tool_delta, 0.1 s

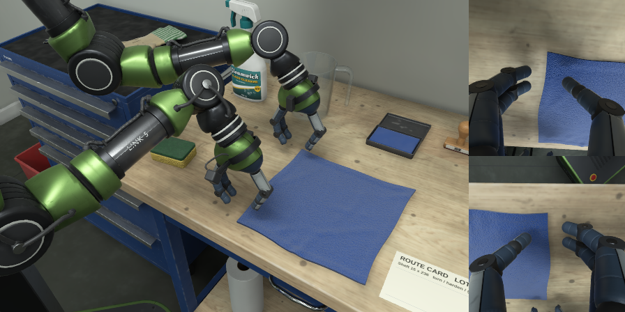R -23 566 548, 0 100 0, -86 0 51, 41, tips 0 -30 145, 12 28 147, -12 28 147. L 104 566 723, 0 100 0, 81 0 -58, 41, tips 0 29 145, 12 -29 147, -12 -29 147. Camera 1520, -4 64 77, 100 7 0

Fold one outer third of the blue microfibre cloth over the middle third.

R499498506500500500501t500500500i500500500m500500500 L501503506500500500501t500500500i500500500m500500500
